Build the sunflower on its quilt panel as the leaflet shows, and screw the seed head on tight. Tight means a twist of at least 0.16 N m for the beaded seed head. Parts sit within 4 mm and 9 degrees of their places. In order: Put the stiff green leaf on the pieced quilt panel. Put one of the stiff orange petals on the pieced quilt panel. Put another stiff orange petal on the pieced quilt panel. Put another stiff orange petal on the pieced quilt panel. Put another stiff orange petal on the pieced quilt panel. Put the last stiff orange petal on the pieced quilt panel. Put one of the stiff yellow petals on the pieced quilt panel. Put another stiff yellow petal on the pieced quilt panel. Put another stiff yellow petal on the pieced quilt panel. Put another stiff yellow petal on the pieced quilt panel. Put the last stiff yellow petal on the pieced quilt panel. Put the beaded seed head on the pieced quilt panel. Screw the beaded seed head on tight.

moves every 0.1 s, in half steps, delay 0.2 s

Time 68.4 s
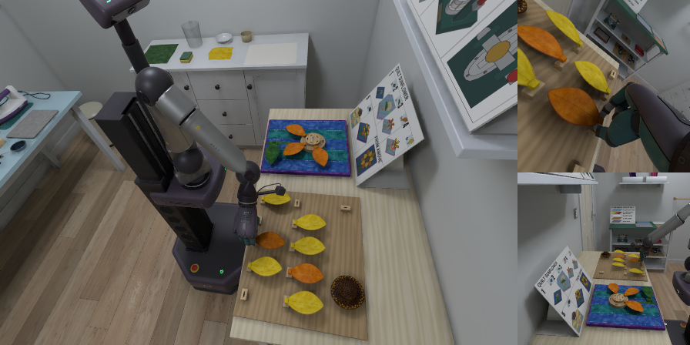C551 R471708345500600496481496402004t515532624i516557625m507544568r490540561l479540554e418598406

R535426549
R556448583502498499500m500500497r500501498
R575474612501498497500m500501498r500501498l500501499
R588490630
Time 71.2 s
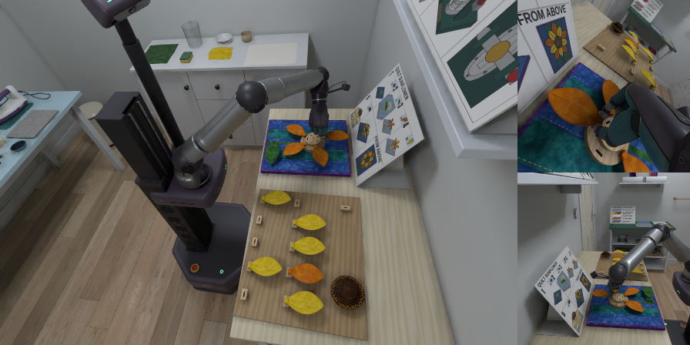C551 R545704453507600495485496401004t516532624i516557625m507545563r490542556l478541551e478629428

hold
hold
hold
R496498498
hold
hold
R496498498
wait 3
R499500498501502497500
R499502498
R499504498
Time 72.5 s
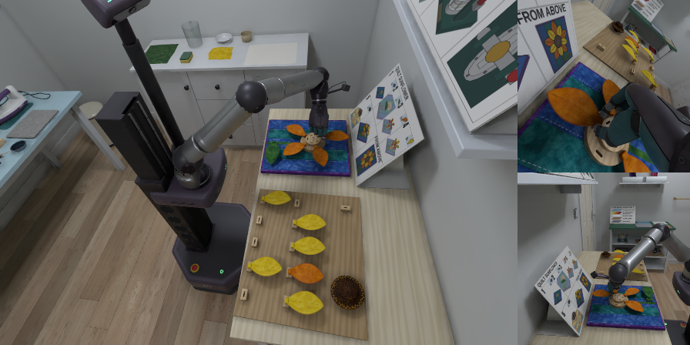C551 R544704453507600495485496401004t516532624i516557625m507545563r490542556l478541551e478629427

R499508498502500499500
R499510498
R499512498
R497512499
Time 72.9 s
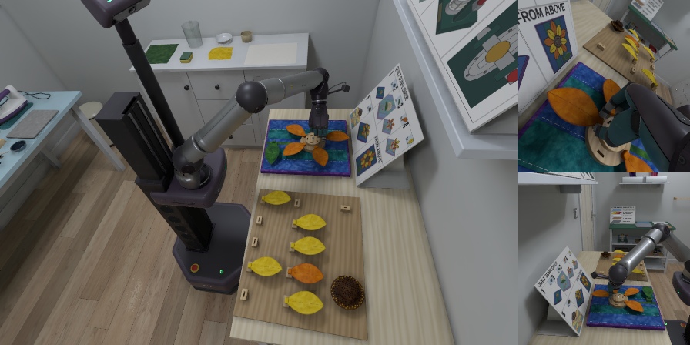C551 R545705453508600495484497401004t516532624i516557625m507545563r490542556l478541551e478629427

R497514499
R497514499
R497514499
R499510498
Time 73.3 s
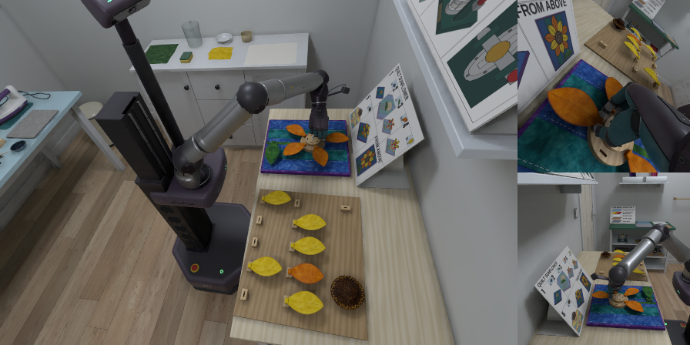C551 R545707453508600496484497401004t516532624i516557625m507545563r490542556l478541551e479630427

R499506498
hold
hold
R499498498
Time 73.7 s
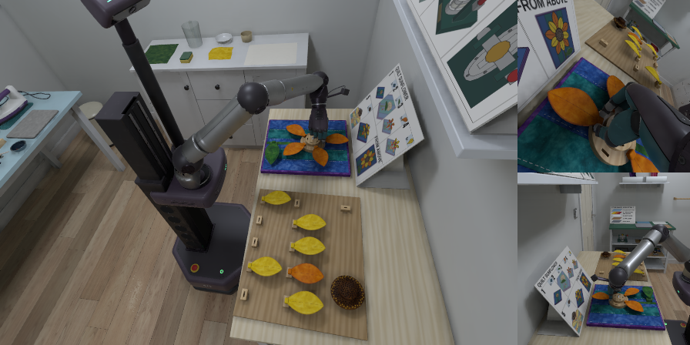C551 R545709453508600496484497401004t516532624i516558625m507545563r490542556l478541551e479630427

hold
hold
hold
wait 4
Rt501510497i502489496
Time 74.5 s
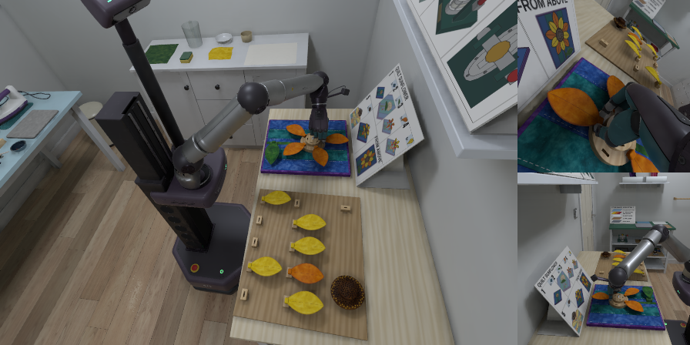C551 R545709453508600496484497401004t515532624i516558625m507545563r490542556l478541551e479630427

Rt500504499i501495499
Rt500499500i500501500
Rt500497500i499503500
hold
hold
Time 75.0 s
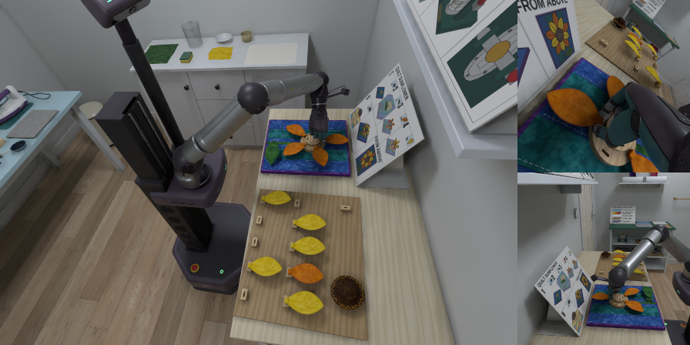C551 R545708453508600496484497401006t515531624i516559626m507545563r490542556l478541551e479630427

hold
R497496499
R496494498t500499500
R497474499i500501500m500500501r500500501
R496452498t500501501i500503500m500500502r500498503l501498503
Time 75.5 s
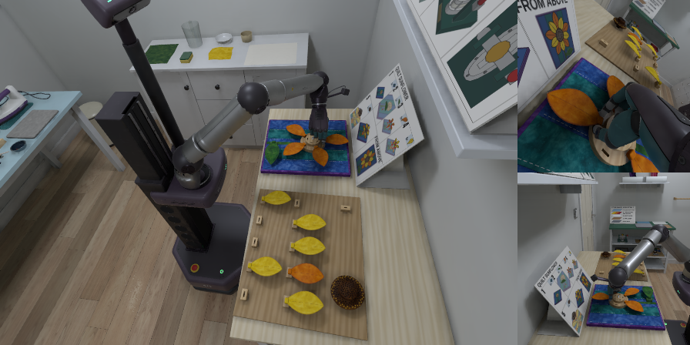C551 R545708453508600496484497401009t515529624i515561625m507545563r490542556l478541551e479630427

R494432490m500499507r500498506l500498505
R488428475m500499505r500499504
R479440443m499499507
R467460410499502503500t500498500i500502500m499500505r500500502l501500502e459452440
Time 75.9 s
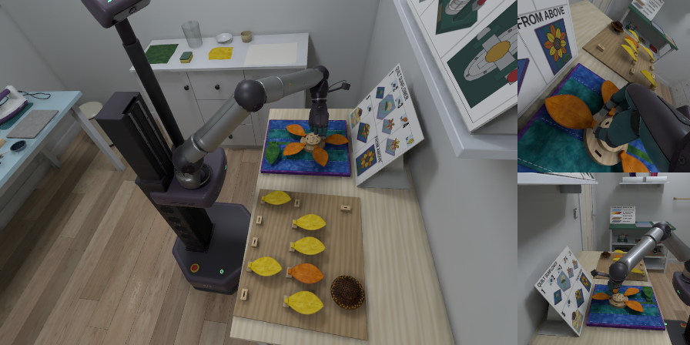C551 R544701452508600496484497401009t515529624i515564625m507544567r490540560l478539555e477628427

R456480378m500500505e449448426
R449494358500502504500r500500502e438446420
R445500350r500500502l500500502e430446425
R445502347500502504500r500500502e427452433
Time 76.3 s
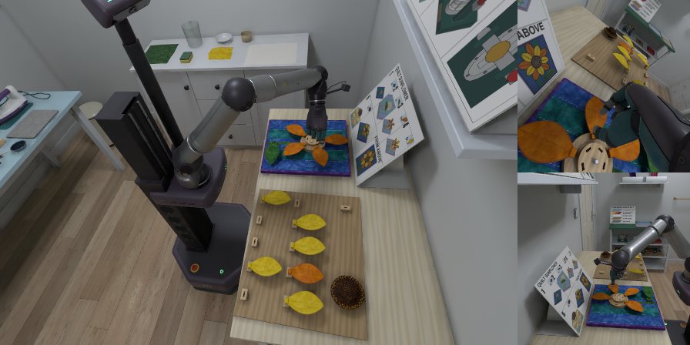C551 R539695437507600496484497401011t515528625i516566626m506543573r490540563l479539557e470620419

R447500346r500500502l500500502e426456443
R447498346499502503500e424462451
R446496344499502503500e425464457
R443496344499502503500e429470464
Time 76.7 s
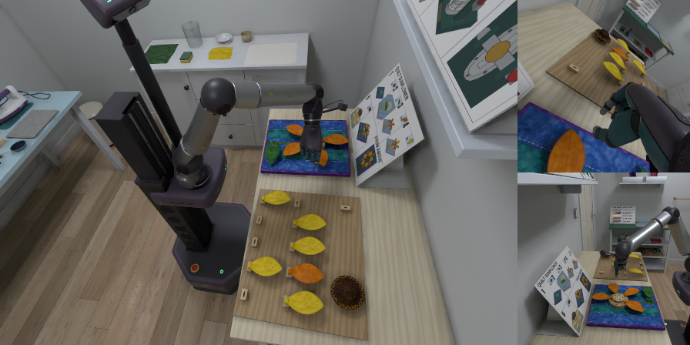C551 R531695412505600496483497402012t515528624i516566626m507543574r490541565l478539559e458611407

R444498341500502504500
R442498342
R443498344499502503500
R444498345499502503500
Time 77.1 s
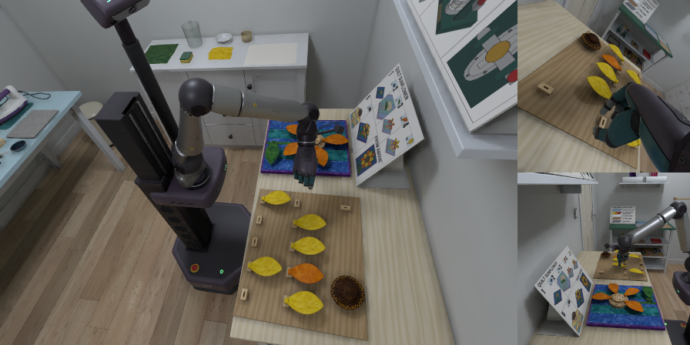C551 R522695385504600496482497402012t515528624i516566626m507543574r490541566l478539560e446605400

R444500345499502503500e463494475
R446500344499502503500e469498469
R445500343499502503500e474502466
R445498343499502503500
